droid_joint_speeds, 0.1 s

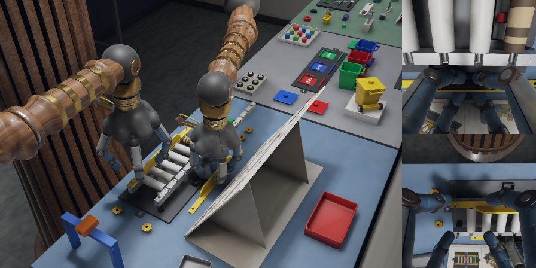R joints 50 66 -125 137 48 -86 51, 355 -115 121, 0 0 -100, 71 71 0, 85, tips 0 -52 179, 52 0 179, 0 52 179, -52 0 178. L joints 39 48 -107 106 45 -90 31, 498 34 26, -1 3 -100, -73 68 3, 24, tips 0 22 179, 21 0 179, 0 -22 179, -21 0 179. Torso joints 483. Base. Camera 917 -655 827, -43 64 -63, 84 54 -3

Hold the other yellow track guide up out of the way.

[0.00, 0.00, 0.00, 0.00, 0.00, 0.00, 0.00, 0.57, 0.000, 0.000, 0.000, 0.000, 0.000, 0.000, 0.000, 0.000, 0.000, 0.000, 0.000, 0.000, 0.01, 0.02, 0.02, 0.06, 0.02, -0.05, 0.02, 0.88, 0.000, 0.000, 0.000, 0.000, 0.000, 0.000, 0.000, 0.000, 0.000, 0.000, 0.000, 0.000, 0.001, 0.000, 0.000, 0.00]
